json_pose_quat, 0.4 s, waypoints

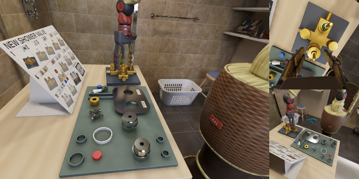R 513 -408 99, 0 0 -100, -91 -42 0, 68. Camera 631 310 372, -23 -83 -51, -97 22 8
{"arm": {"position": [0.513, -0.408, 0.099], "rotation": [0.000, -0.843, 0.537, 0.002], "gripper": 0.068}}

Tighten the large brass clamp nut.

{"arm": {"rotation": [0.000, -0.950, 0.313, 0.003]}}
